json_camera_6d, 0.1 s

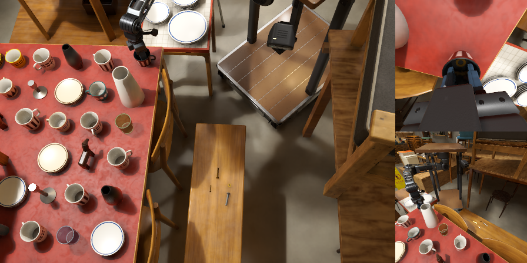R -257 -358 1802, 9 39 92, -42 -82 39, 30. Camera 2265, -8 -38 -92
{"arm": {"position": [-0.257, -0.358, 1.802], "rotation": [-0.904, 0.418, -0.087, -0.418, -0.822, 0.386], "gripper": 0.030}}

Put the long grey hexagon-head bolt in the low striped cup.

{"arm": {"position": [-0.258, -0.361, 1.792], "rotation": [-0.904, 0.418, -0.088, -0.418, -0.823, 0.385], "gripper": 0.030}}
